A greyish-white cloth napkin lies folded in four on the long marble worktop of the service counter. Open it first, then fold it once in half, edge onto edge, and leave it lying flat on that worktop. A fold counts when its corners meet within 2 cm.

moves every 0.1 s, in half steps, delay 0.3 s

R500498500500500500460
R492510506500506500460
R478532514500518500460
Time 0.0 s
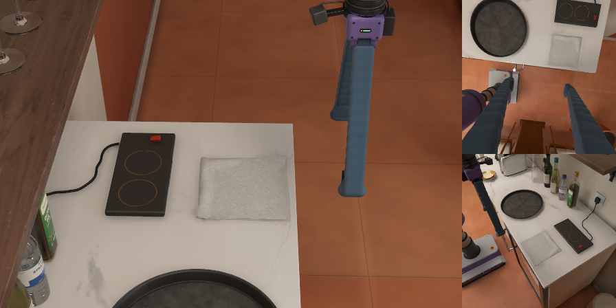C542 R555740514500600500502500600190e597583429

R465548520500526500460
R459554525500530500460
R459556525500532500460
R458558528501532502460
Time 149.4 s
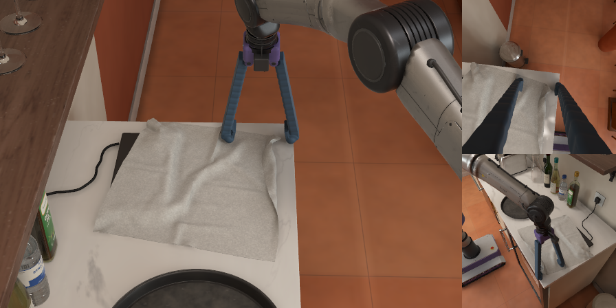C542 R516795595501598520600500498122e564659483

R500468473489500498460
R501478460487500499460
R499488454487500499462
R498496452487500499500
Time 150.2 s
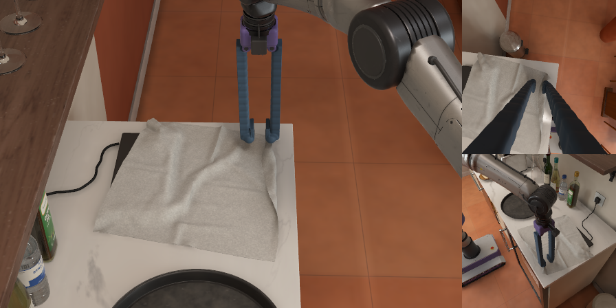C542 R515786583502600508600498498024e564657482

R501526492
R500526497
R502518499
R503510500
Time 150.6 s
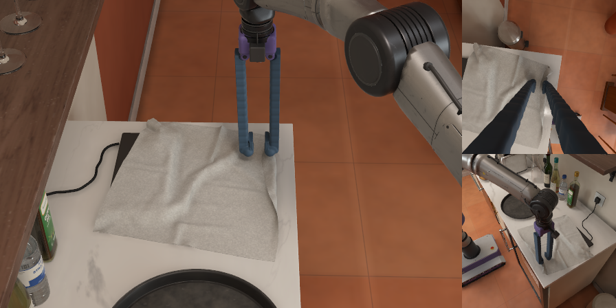C542 R515791577502600501600498498024e563661483

R502506499
R500504500
hold
hold
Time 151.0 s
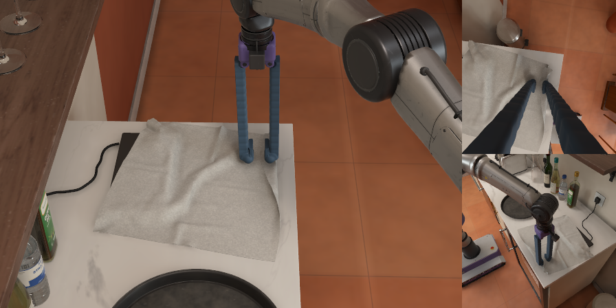C542 R515795577502600500600498498024e563665484

hold
R507502500500500500510
R512500499500500503522
R516500498
R516500498500500500516
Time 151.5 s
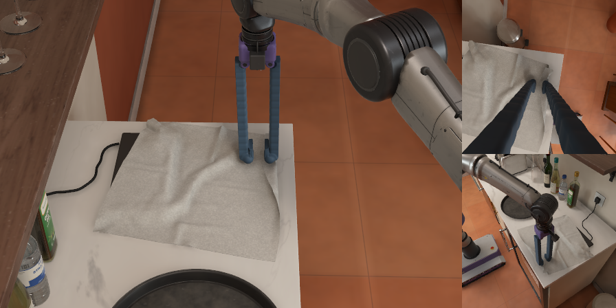C542 R515795577502600500600498498024e563664484

R514500499
R514500499500500500512
R516500498
R513500498
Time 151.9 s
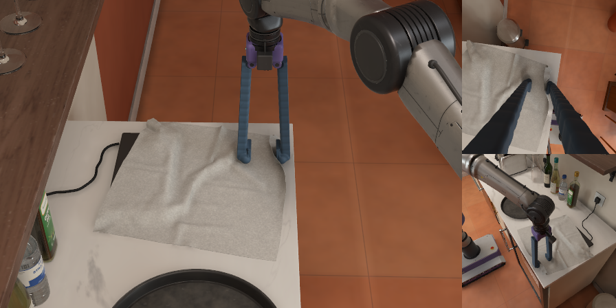C542 R518795576501600500600499498058e565661484

R507500500
hold
hold
hold
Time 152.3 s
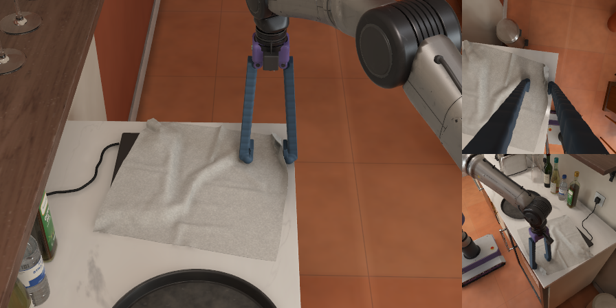C542 R521795576500600500600500498070e567658484

R504492499500500500506
R506482501
R504464502
R502450506
R497444512
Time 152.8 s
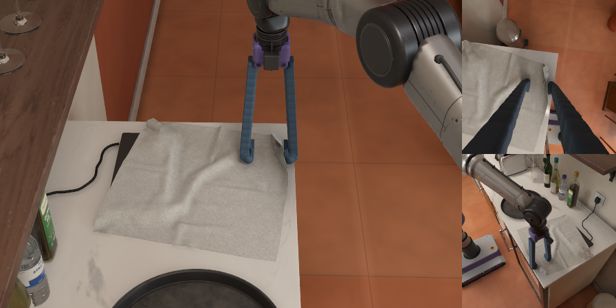C542 R521795576500600500600500498073e568658484

R496448518
R497470512
hold
R502498499
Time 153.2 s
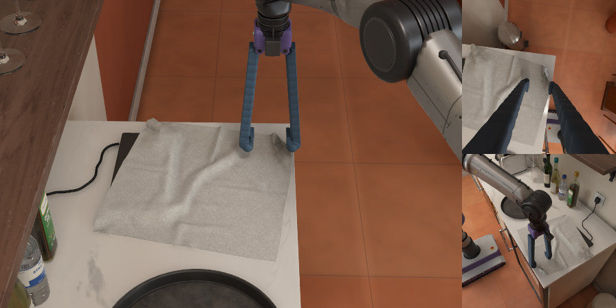C542 R521785578500600501600500498076e568656483

hold
R502498503500500500461
R507500520502500499500
R511504539503500500500
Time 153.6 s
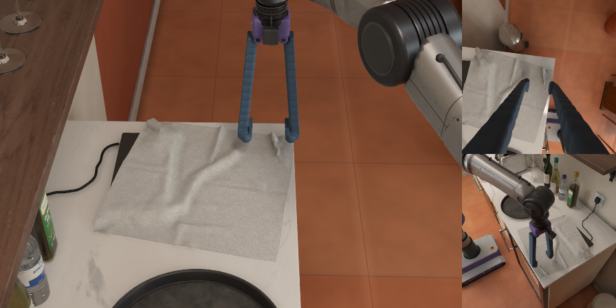C542 R520782580500600500600500498076e568658484

R514508547504500502500
R514516544505500504500
R510524535
R508532529506500501500
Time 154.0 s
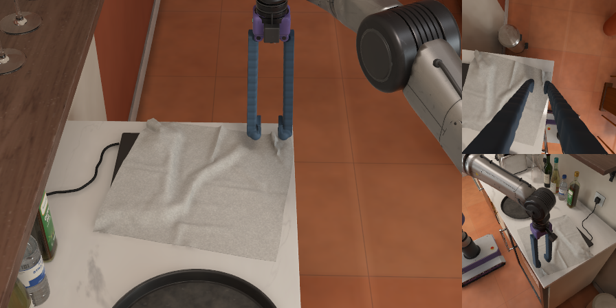C542 R521782584501600501600499498037e568663486

R506536518
R504526505
R502522503
R501520502500500500500
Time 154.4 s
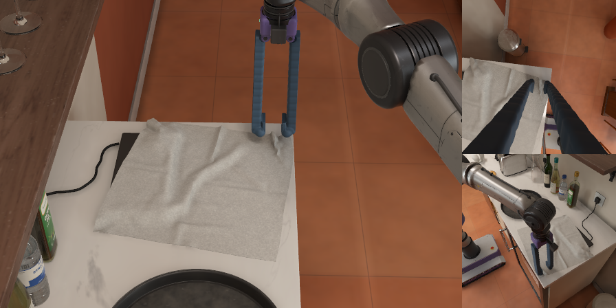C542 R524789592499600504600501498037e570673490

R500512500
R501506502500500500510
hold
R500502500500500500518
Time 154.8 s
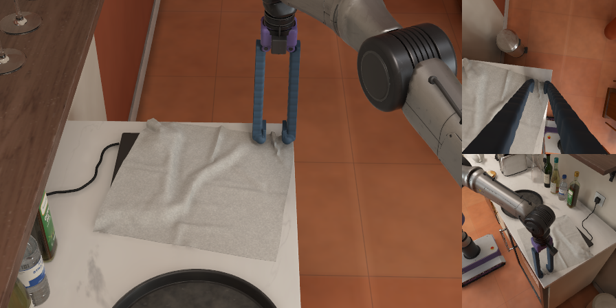C542 R524794593499600504600501498037e570675491

hold
R502502499500500500511
hold
hold
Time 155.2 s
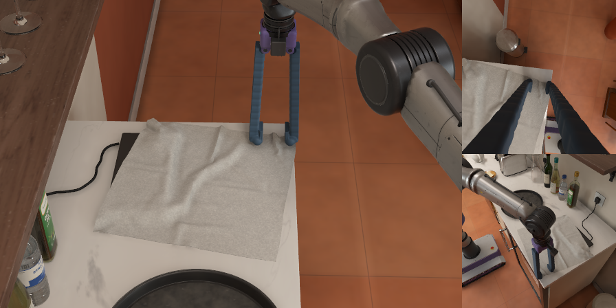C542 R524795593499600504600501498058e570677491

hold
R503502500500500500509
hold
hold
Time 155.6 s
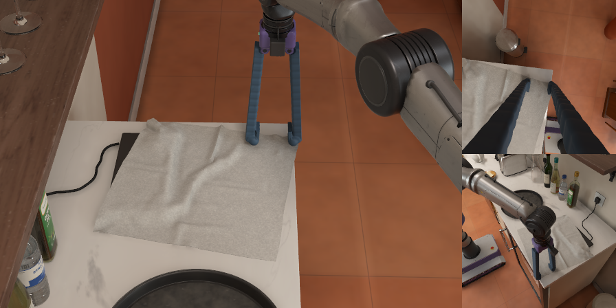C542 R524795593500600504600500498068e570677491

hold
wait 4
R499486498501500502500
R496466498503500500500
R480442497508496501500
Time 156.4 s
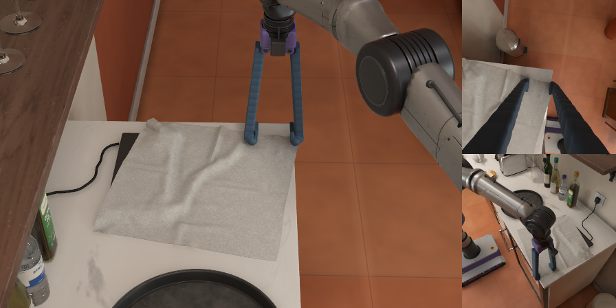C542 R524795593500600504600501498077e570677491

R459434495514492505493
R438434496516488506500
R422448497518486504483
R412464504521484505500
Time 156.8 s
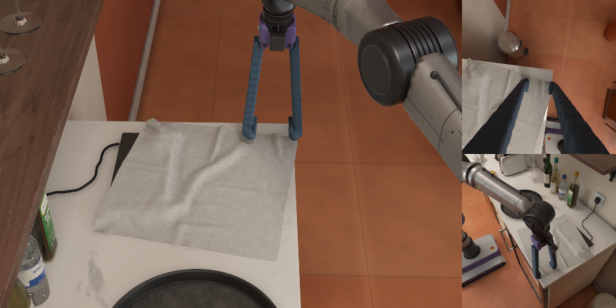C542 R522789593498600507600502500077e570668488

R407470505521484505490
R409474507521484505500
R407486511521486505495
R405490512521486505500
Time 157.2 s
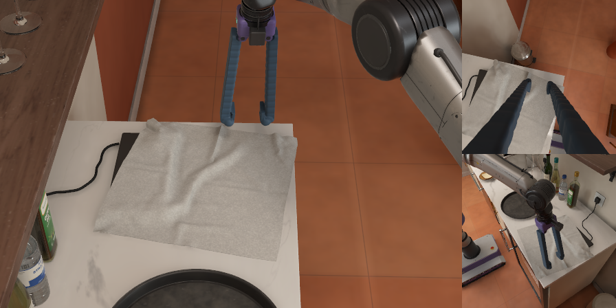C542 R505778592493598520599505511060e564651479

R405492512522486504500
R406500516522484504500
R405504515522484504500
R407510518522488504500
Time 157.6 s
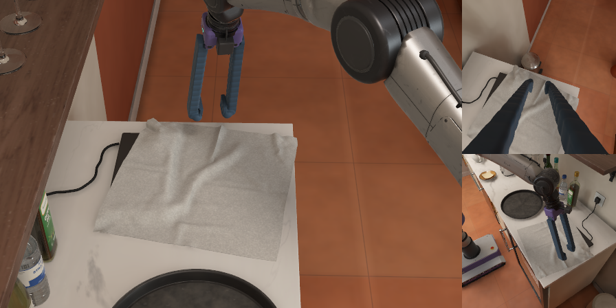C542 R484775594488593533597504522046e556648472

R410514518520490503500
R426514517514494502500
R451512513
R473504507
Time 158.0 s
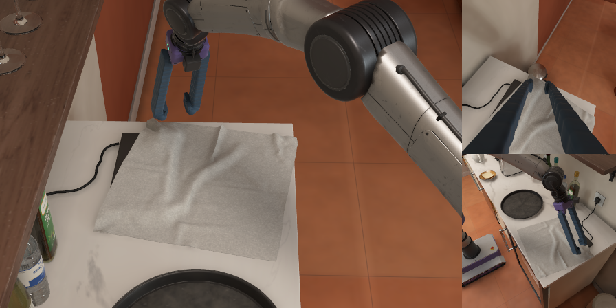C542 R463776597483587546594501533046e546652468

hold
hold
hold
hold
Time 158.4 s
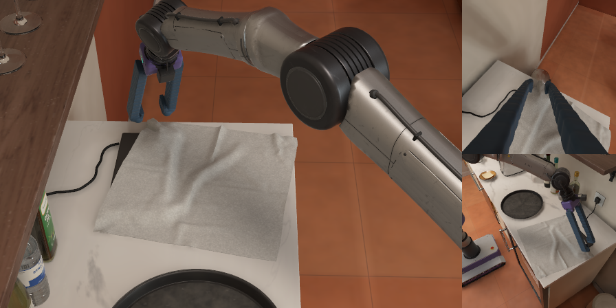C542 R451779599482585550594500535046e539663467

hold
hold
R503498500
hold
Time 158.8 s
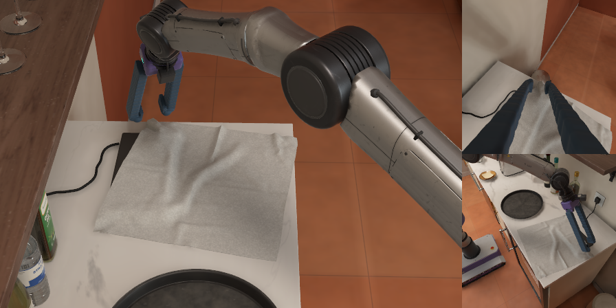C542 R451779599481584551594500535046e539662467

R503498500
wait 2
R501510509500494500497
R498524518497490500500
R499532523497490500500
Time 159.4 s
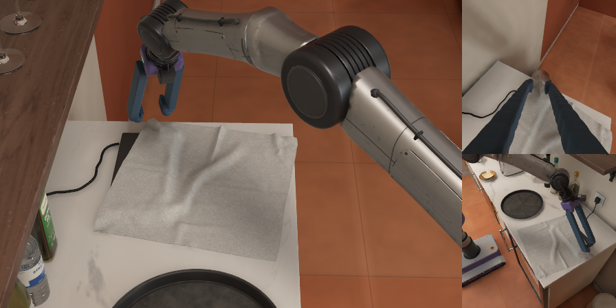C542 R451779600481584551594500535046e540662467

R497534520498490501500
R497532517501492502500
R500534517502496503500
R499528513
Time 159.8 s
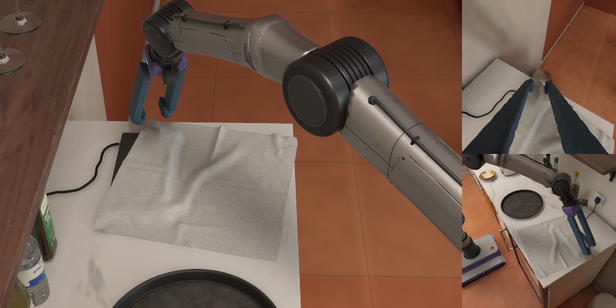C542 R451784603479585548591500540043e540670471

R499514506504500502500
hold
R502498499
hold
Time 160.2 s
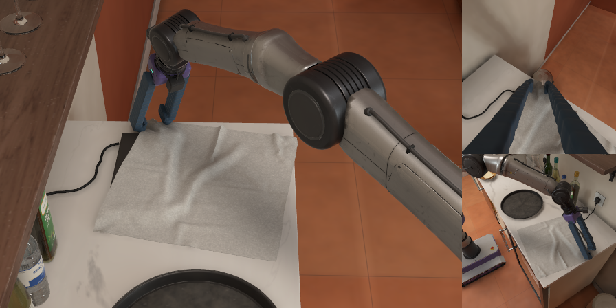C542 R450792606476585547590501544043e541679474

R503498500500500500490
R500496500500500500490
R500496500500500500490
R502496499500500500490
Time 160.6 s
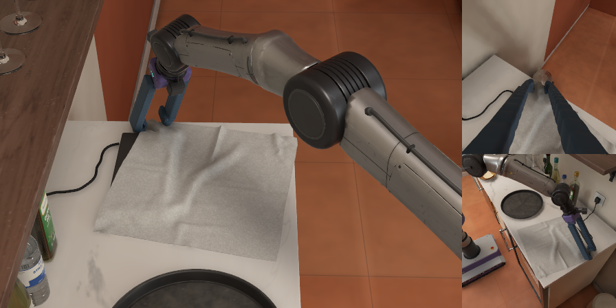C542 R450793606476584549590500544043e541677473

R502496499500500500490
R503496500500500500490
R503498500500500500491
R502498499501500502494
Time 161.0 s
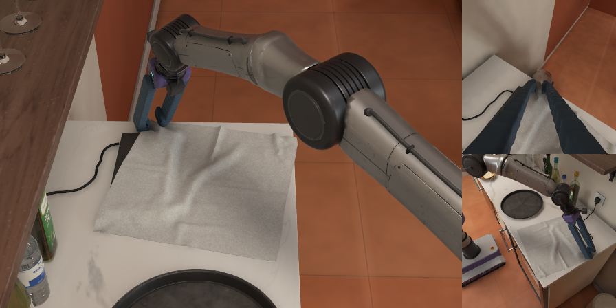C542 R450793606476584549590500544023e541678473

R502496499
R503494500500500500495
R501496502
hold
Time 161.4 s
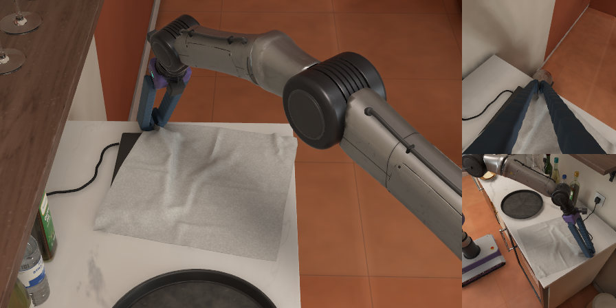C542 R450793606476584549590500544003e541677473

R502494499
R498484497
R492476496
R480474490501500502500
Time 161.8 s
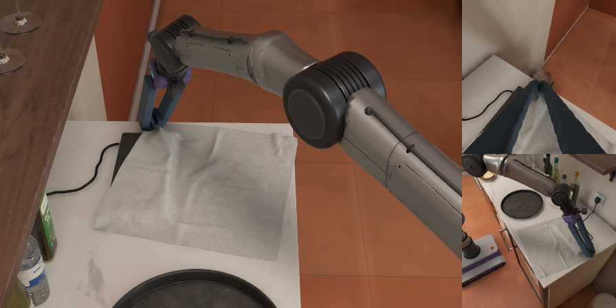C542 R450793606476584549590500544001e541677473

R471478487502500503500
R465484486
R468490486502500503500
R476498490
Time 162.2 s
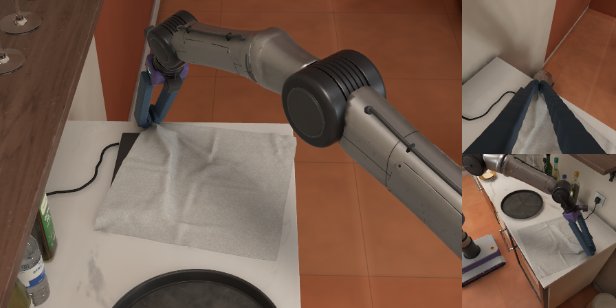C542 R447789605475584549590501544001e540676472

R488492494504498502500
R498496497
hold
hold
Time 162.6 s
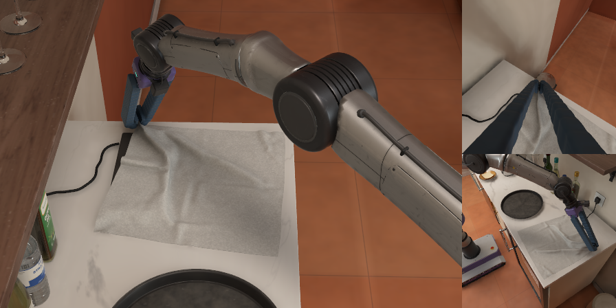C542 R440788602474582551590501544001e537676470

R503496500
hold
hold
hold
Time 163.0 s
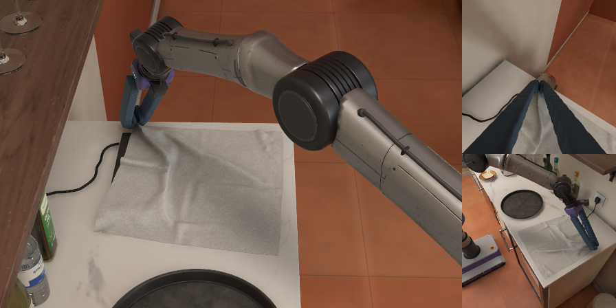C542 R440788602473582551590501544001e537675469

R500494500
hold
R502496499
hold
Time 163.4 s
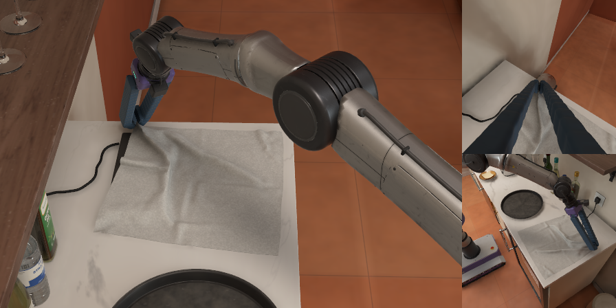C542 R440788602473582551590501544001e537675469

hold
hold
hold
hold
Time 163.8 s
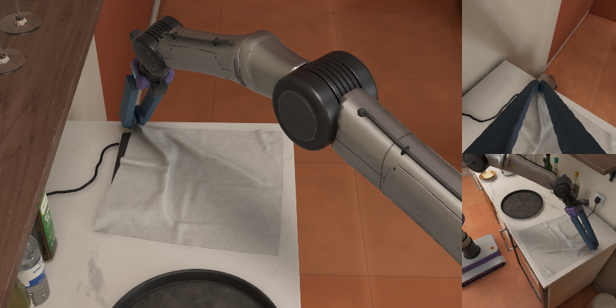C542 R440787602473582551590501544001e537674469

hold
hold
hold
hold
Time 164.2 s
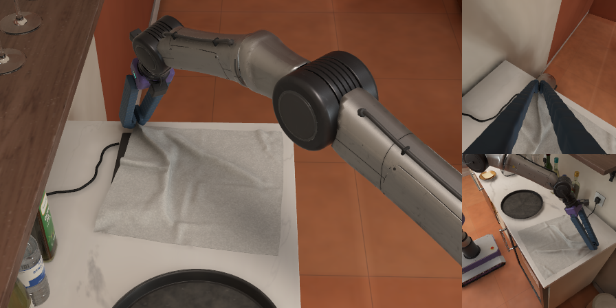C542 R440787602473582551590501544001e537674469

hold
hold
hold
hold
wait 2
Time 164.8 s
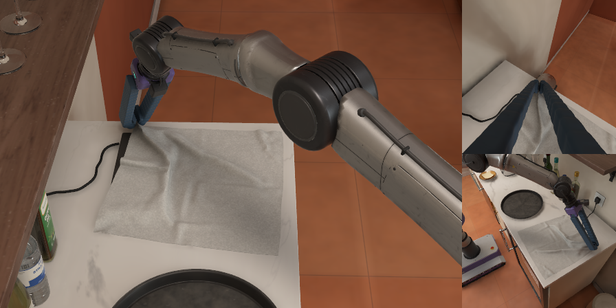C542 R440787602473582551590501544001e537674469

hold
hold
hold
hold
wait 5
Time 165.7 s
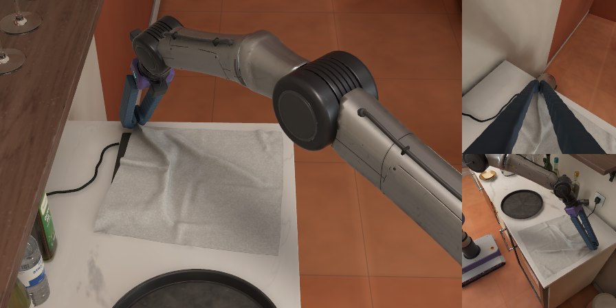C542 R440787602473582551590501544001e537674469

hold
hold
hold
hold
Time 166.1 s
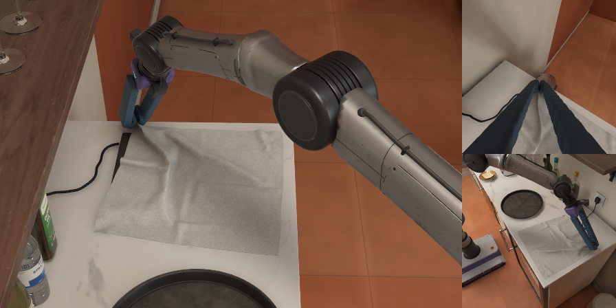C542 R440787602473582551590501544001e537674469

hold
hold
hold
hold
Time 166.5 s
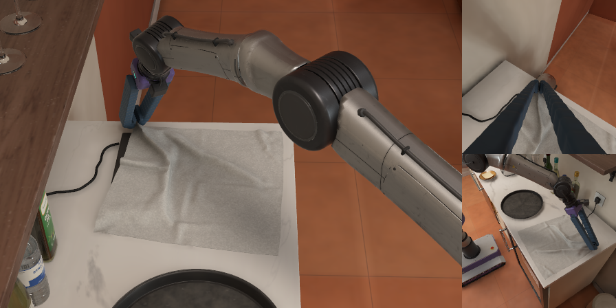C542 R440787602473582551590501544001e537674469

hold
hold
hold
hold
hold
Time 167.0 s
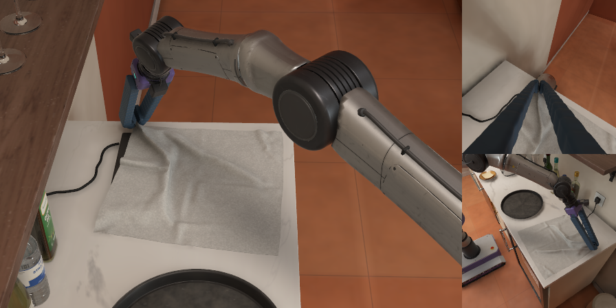C542 R440787602473582551590501544001e537674469

hold
hold
hold
hold
hold
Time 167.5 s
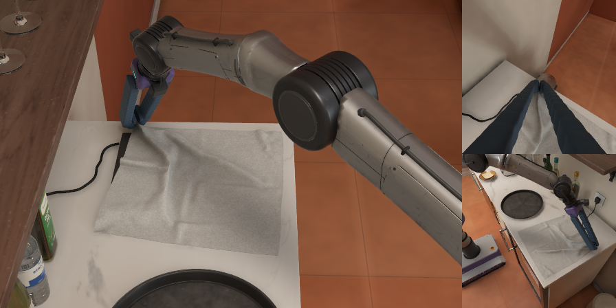C542 R440787602473582551590501544001e537674469

hold
hold
hold
hold
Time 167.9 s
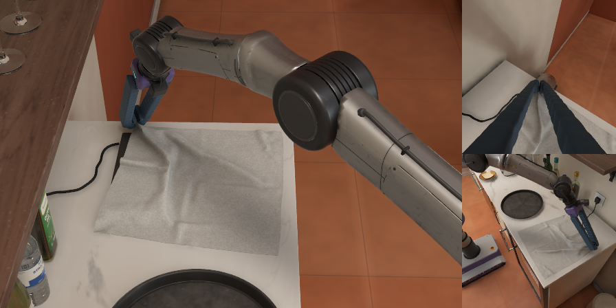C542 R440787602473582551590501544001e537674469

hold
hold
hold
hold
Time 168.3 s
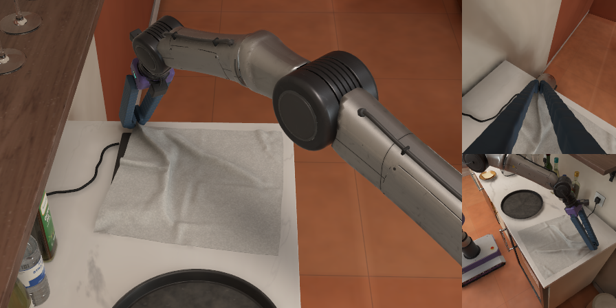C542 R440787602473582551590501544001e537674469

hold
hold
hold
hold
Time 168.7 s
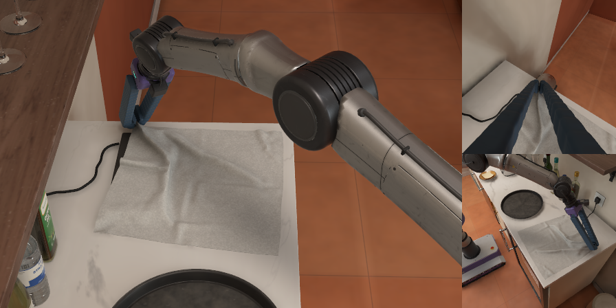C542 R440787602473582551590501544001e537674469

hold
hold
hold
hold
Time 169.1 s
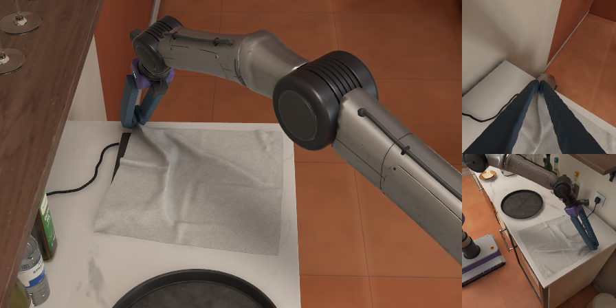C542 R440787602473582551590501544001e537674469

hold
hold
hold
hold
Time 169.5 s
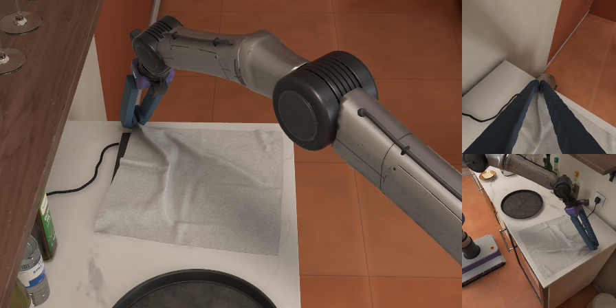C542 R440787602473582551590501544001e537674469

hold
hold
hold
hold
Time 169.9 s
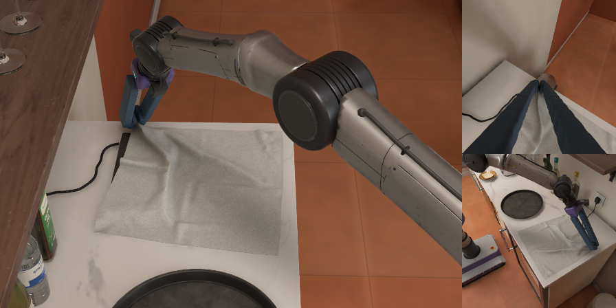C542 R440787602473582551590501544001e537674469

hold
hold
hold
hold
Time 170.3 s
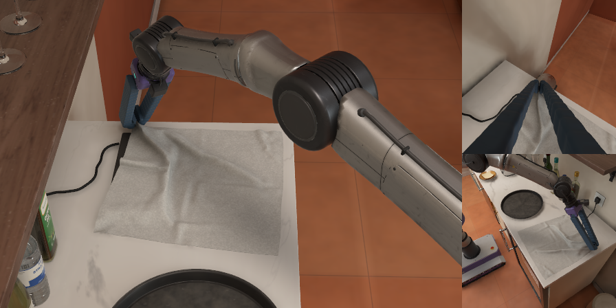C542 R440787602473582551590501544001e537675469

hold
hold
hold
hold
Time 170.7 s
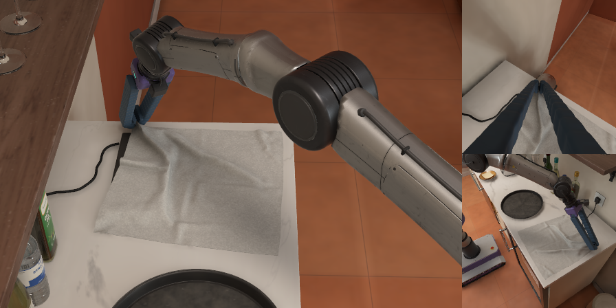C542 R440787602473582551590501544001e537674469

hold
hold
hold
hold
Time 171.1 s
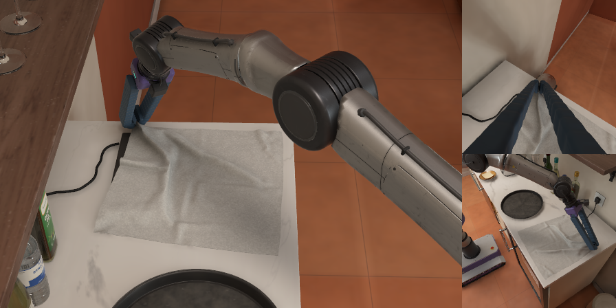C542 R440787602473582551590501544001e537674469

hold
hold
hold
hold
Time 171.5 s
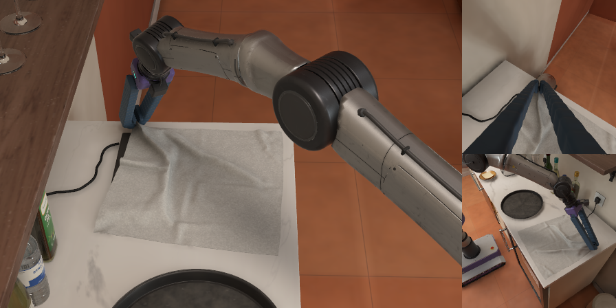C542 R440787602473582551590501544001e537674469

hold
hold
hold
hold
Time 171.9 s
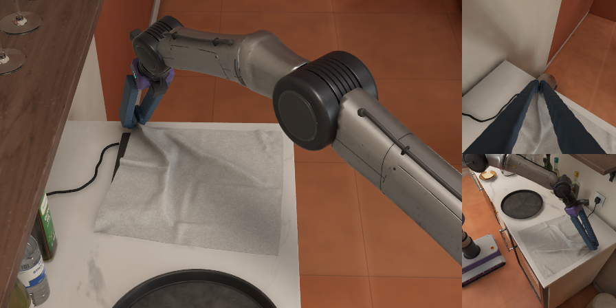C542 R440787602473582551590501544001e537674469

hold
hold
hold
hold
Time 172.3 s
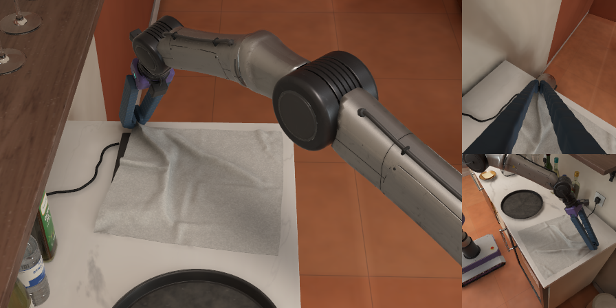C542 R440787602473582551590501544001e537674469

hold
hold
hold
hold
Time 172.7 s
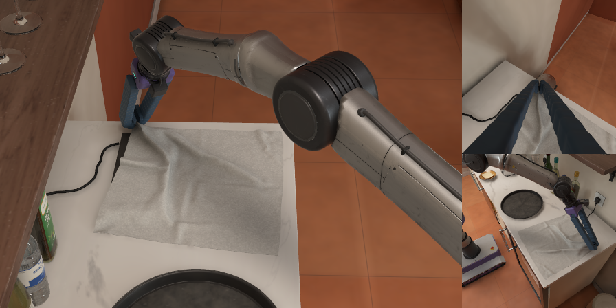C542 R440787602473582551590501544001e537674469

hold
hold
hold
hold
